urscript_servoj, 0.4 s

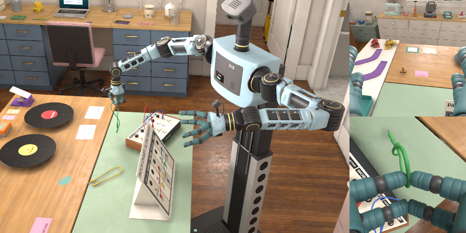R joints 41 70 -63 55 88 -65 68, 415 -597 193, 1 0 -100, 7 -100 0, 1, tips 19 -8 110, 19 9 110, -19 5 109, -19 -5 110. L joints 75 99 -68 120 -60 15 -114, 544 328 631, 88 -45 -15, -45 -89 0, 112, tips 19 66 131, 19 -66 131, -19 -66 131, -19 66 131. Torso joints 933. Base. Camera 1134 1234 1374, -43 -72 -54, -86 50 2
servoj([0.7231, 1.2151, -1.0948, 0.9601, 1.5418, -1.1382, 1.1800]) # right
rq_move(254) # right
set_thumb([0.019, -0.008, 0.110]) # right
set_index([0.019, 0.009, 0.110]) # right
set_middle([-0.019, 0.005, 0.109]) # right
set_ring([-0.019, -0.005, 0.110]) # right
servoj([1.3026, 1.7337, -1.1841, 2.0895, -1.0552, 0.2571, -1.9890]) # left
rq_move(0) # left
set_thumb([0.019, 0.066, 0.131]) # left
set_index([0.019, -0.066, 0.131]) # left
set_middle([-0.019, -0.066, 0.131]) # left
set_ring([-0.019, 0.066, 0.131]) # left
set_torso([0.933])
set_base([0.000, 0.000, 0.0000])

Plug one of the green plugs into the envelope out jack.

servoj([0.6648, 1.2666, -1.0740, 0.9086, 1.6187, -1.1169, 1.2477]) # right
rq_move(255) # right
set_thumb([0.019, -0.001, 0.105]) # right
set_index([0.019, -0.001, 0.103]) # right
set_middle([-0.019, -0.003, 0.103]) # right
set_ring([-0.019, 0.003, 0.103]) # right
servoj([1.3021, 1.7333, -1.1838, 2.0891, -1.0558, 0.2570, -1.9881]) # left
set_base([0.000, 0.000, -0.0003])
